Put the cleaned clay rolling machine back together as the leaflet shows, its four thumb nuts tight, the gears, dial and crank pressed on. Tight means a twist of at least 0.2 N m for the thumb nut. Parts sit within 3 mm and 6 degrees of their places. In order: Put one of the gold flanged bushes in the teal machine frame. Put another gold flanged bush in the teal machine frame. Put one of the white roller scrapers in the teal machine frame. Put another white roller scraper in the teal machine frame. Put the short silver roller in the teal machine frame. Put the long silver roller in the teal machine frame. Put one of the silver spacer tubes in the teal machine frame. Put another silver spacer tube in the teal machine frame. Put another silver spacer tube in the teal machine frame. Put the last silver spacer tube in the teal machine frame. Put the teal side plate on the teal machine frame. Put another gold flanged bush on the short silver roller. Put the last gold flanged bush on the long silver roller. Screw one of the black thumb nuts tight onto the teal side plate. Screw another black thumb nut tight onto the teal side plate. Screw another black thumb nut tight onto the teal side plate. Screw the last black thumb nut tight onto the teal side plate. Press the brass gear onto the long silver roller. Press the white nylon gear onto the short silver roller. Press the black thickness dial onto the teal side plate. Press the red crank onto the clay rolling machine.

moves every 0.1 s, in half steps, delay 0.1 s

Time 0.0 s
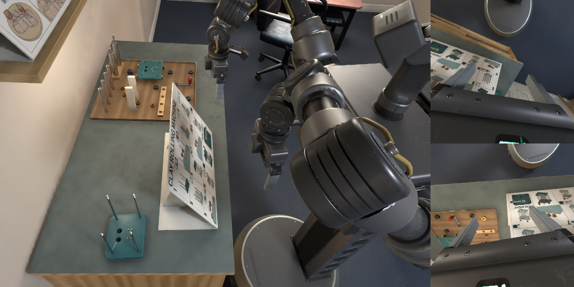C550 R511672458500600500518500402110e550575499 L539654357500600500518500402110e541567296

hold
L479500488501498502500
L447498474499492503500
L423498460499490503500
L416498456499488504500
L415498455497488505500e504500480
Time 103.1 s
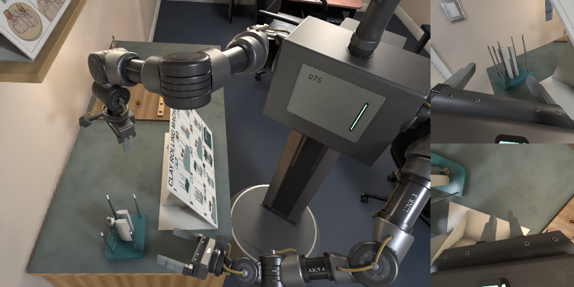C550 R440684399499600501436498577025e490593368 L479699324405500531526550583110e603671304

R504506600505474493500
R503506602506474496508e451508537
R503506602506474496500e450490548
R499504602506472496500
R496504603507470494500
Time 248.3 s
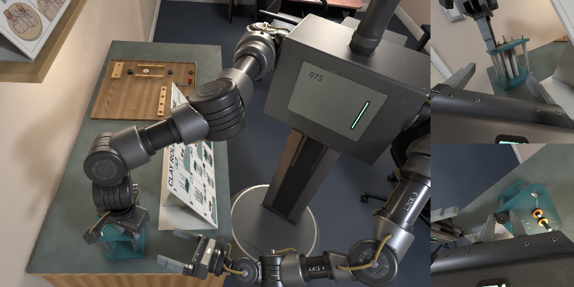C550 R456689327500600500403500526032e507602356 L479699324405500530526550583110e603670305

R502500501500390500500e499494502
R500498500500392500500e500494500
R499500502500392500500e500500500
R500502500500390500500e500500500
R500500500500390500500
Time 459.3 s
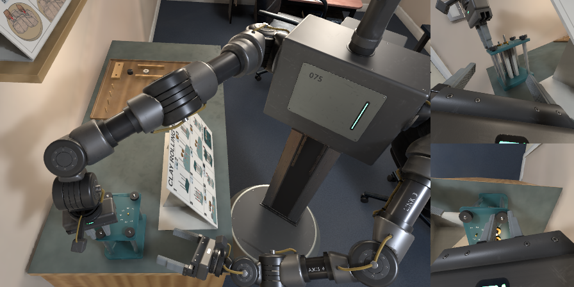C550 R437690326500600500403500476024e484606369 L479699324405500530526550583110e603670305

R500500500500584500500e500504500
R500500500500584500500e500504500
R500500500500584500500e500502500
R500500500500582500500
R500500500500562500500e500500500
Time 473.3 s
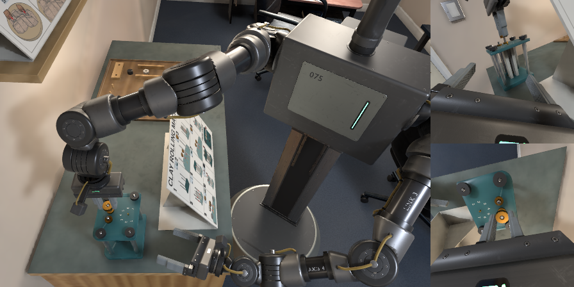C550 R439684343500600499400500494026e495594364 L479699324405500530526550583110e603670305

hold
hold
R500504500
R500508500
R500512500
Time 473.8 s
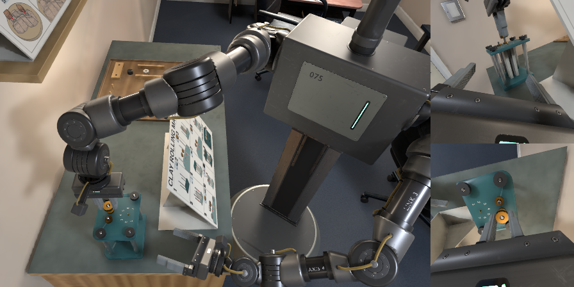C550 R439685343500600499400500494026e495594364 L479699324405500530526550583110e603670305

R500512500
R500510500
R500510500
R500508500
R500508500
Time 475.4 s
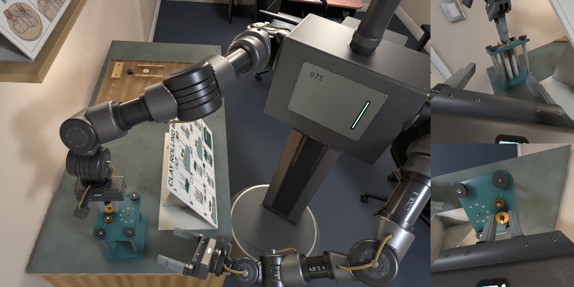C550 R439689343500600499400499494026e494597363 L479699324405500530526550583110e603670305

hold
R500508500
R500504500
R500500500
R500498500
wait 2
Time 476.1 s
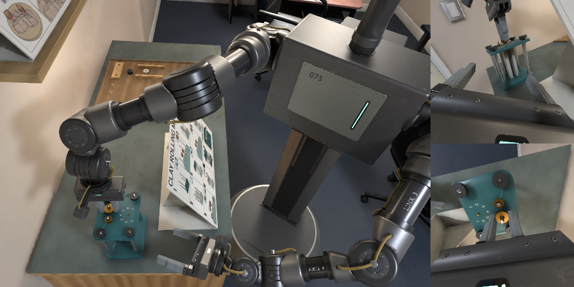C550 R439688343500600499400500494026e494597363 L479699324405500531526550583110e603670305

R500496500
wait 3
R500500500
R500504500
hold
R500504500
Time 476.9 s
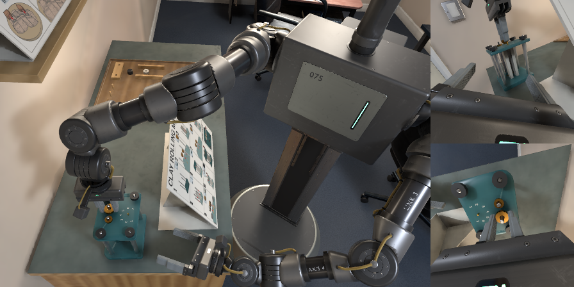C550 R439688343500600499400500494026e494597363 L479699324405500530526550583110e603670305

hold
hold
R500504500500500500515
hold
hold
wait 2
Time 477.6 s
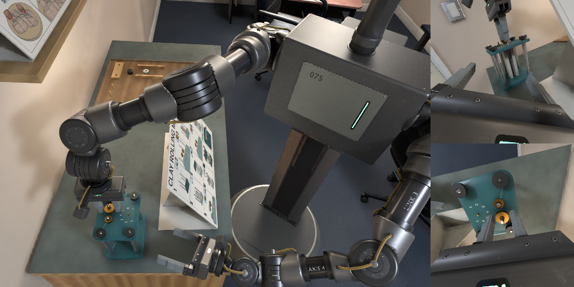C550 R439689343500600499400500494040e494597363 L479699324405500530526550583110e603670305

hold
hold
hold
hold
R500490500
R500476500
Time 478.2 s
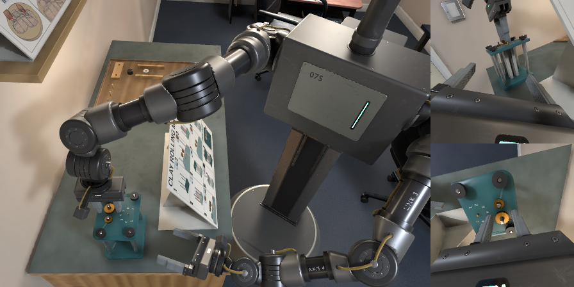C550 R439689343500600499400500494041e494597363 L479699324405500530526550583110e603670305

R501454503
R501438512
R502446540
R502466571502502501500e515464505
R501488592
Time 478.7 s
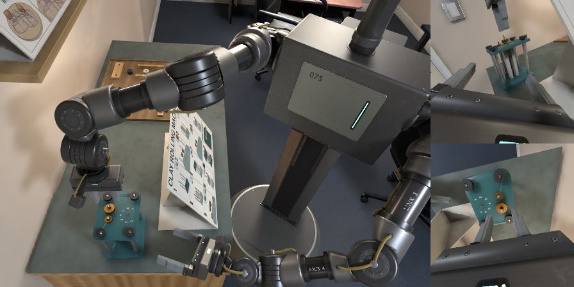C550 R439678347500600499400499494041e496590364 L479699324405500530526550583110e603670305

R502500599
R502506599
R501508601501502498500
R502506599
R501506601
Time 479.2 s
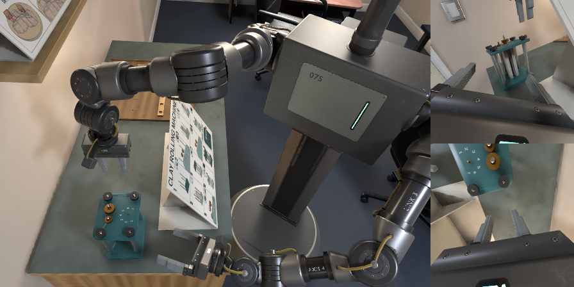C550 R439677371499600500400499496041e497587365 L479699324405500531526550583110e603670305

R501504601
R502504599500502500500e468496523
R502506599
R502506599
R501504601
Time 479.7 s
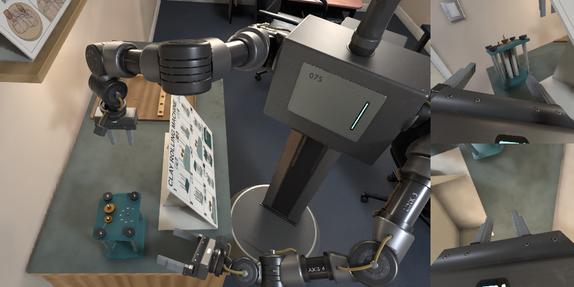C550 R440679397499600499400499497041e490587370 L479699324405500531526550583110e603671305

R501506601503502499500
R502506599
R500508598
R500510600500502500500e442502557
R496514599
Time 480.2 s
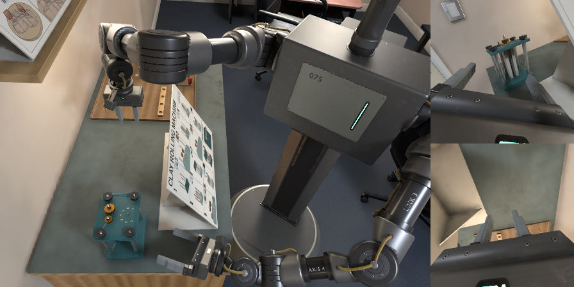C550 R440680423500600500400500497041e477588380 L479699324405500531526550583110e603670305

R495514601
R494516598
R495516596
R495516596
R495514596
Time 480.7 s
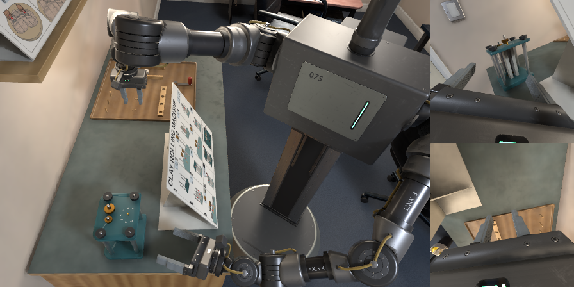C550 R438684448500600500400500498041e462591398 L479699324405500530526550583110e603670305

R496514599
R494514598
R494514598
R494514598
R494514598e479512593
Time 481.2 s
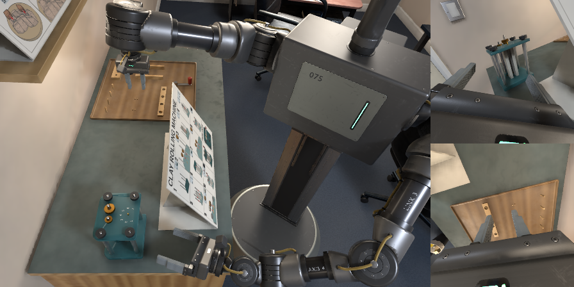C550 R437688473500600500400500498041e451595419 L479699324405500530526550583110e603670305

R495514601
R495514601
R496514599
R497514597
R495516596
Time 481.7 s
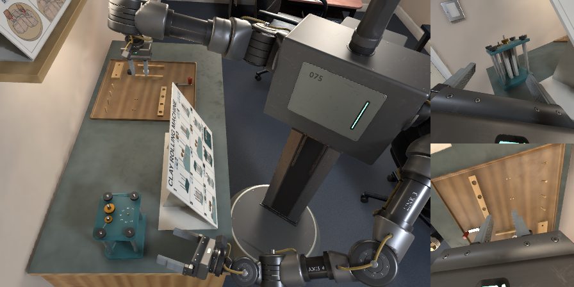C550 R435692499500600499400500498041e447600444 L479699324405500531526550583110e603670305

R493520595
R491528594
R490534592
R488536591
R490538592
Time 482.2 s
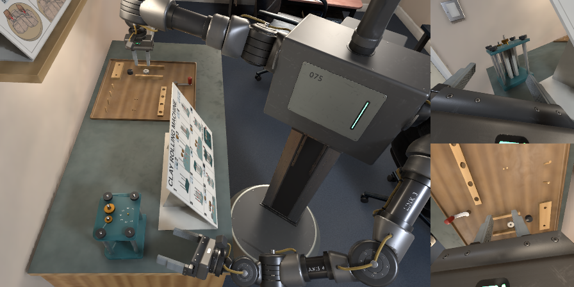C550 R433698524500600499400500498041e450606470 L479699324405500531526550583110e603670305

R490538592
R490542587
R491560566
R495578541
R496582518
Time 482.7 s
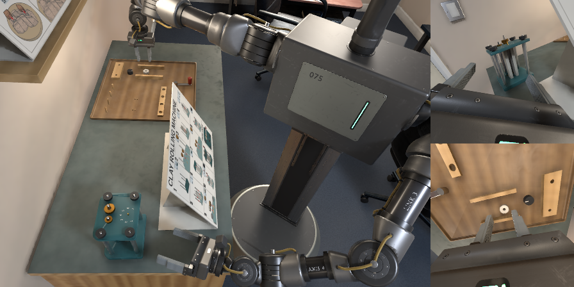C550 R431710545501600499400501498041e462619497 L479699324405500531526550582110e603670305

R496574505
R496554498
R499532497
R501514498
hold
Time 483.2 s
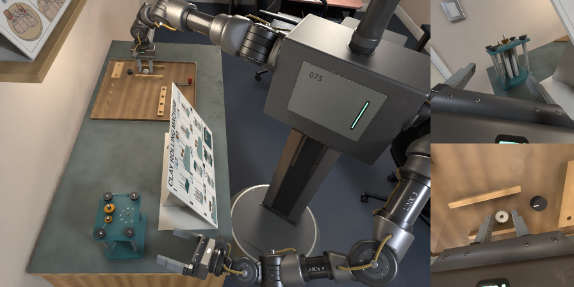C550 R430727548500600499400500498041e467627503 L479699324405500530526550583110e603670305

hold
hold
R499500502
R499500502500500500460
hold
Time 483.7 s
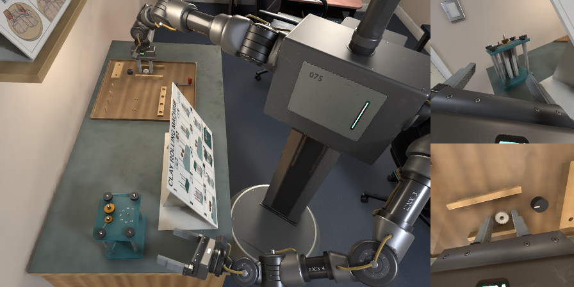C550 R430727548500600500400500498041e467627503 L479699324405500530526550583110e603670305

hold
hold
hold
hold
R502490501
R502476501
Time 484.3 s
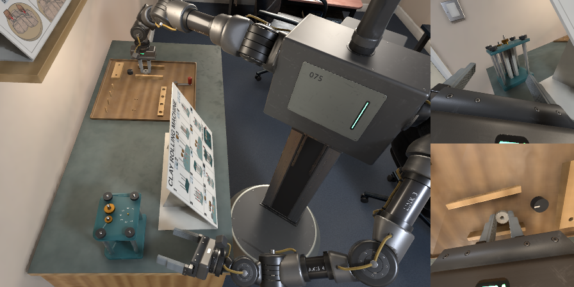C550 R430727548500600500400500498026e467627504 L479699324405500530526550583110e603670305

R502454501
R502434496
R502418486
R506416472
R508430447
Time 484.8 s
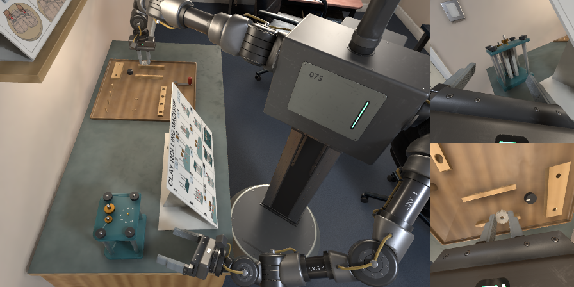C550 R430712547499600500400499498026e464621499 L479699324405500531526550583110e603670305

R510448422
R511458405
R510460402e457454389
R512460403 Le501500498
R511464405e480448402
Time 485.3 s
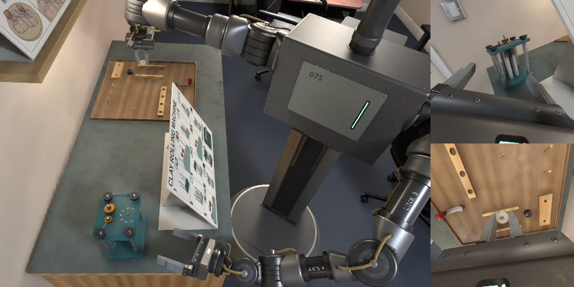C550 R432699526499600500400499498026e451609474 L479699324405500530526550583110e602670305

R512470403
R509472399
R509480399501498498500e495470402
R508482398
R506482398498498499500
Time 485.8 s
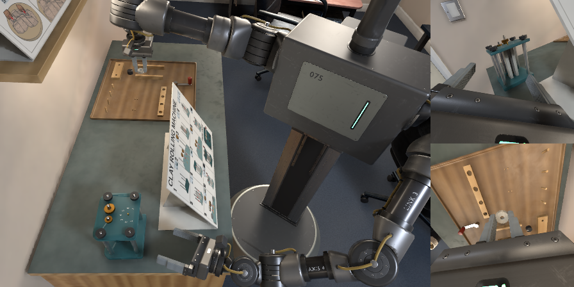C550 R435692501499600500400499498026e447599448 L479699324405500530526550583110e602670305

R507482400
R507484400
R507484400500498500500
R505484399
R506484398
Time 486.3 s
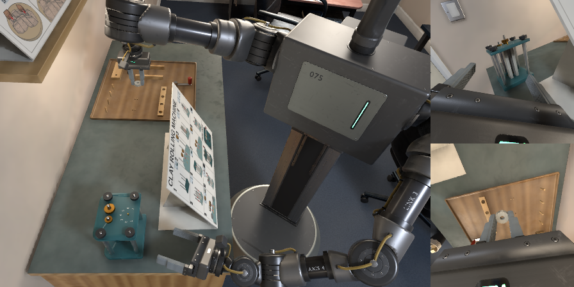C550 R437688475499600500400499496026e451594424 L479699324405500530526550583110e602670305

R507484400
R506484402
R506484402498498499500
R507484400
R507484400e555480426
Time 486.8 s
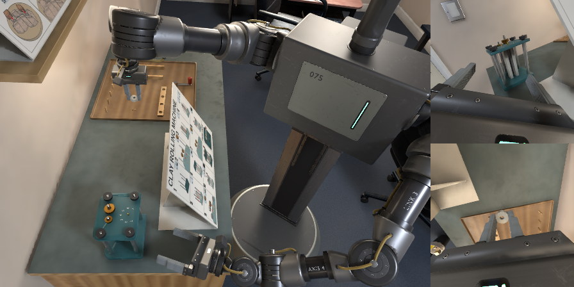C550 R438684449499600500400499495026e460590401 L479699324405500530526550583110e602670305

R506484398500498500500
R506484398
R504486397
R501490398
R499492399
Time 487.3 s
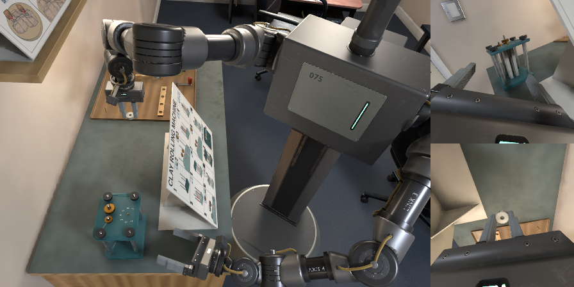C550 R440680423499600500400499495026e475586382 L479699324405500530526550583110e603670305

R500494400e551492459
R499494399
R499494397
R501494398
R501496398
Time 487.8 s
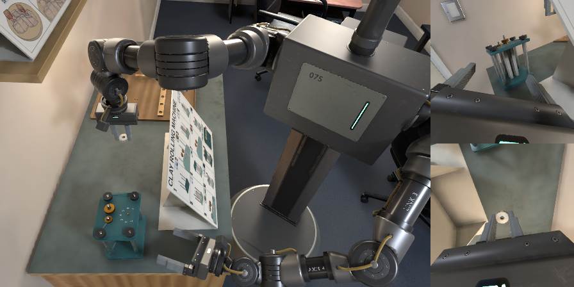C550 R439679397499600500400499495026e489585371 L479699324405500530526550583110e603670305

R500496400
R500496400
R498494401e520496489
R498494401
R499492399
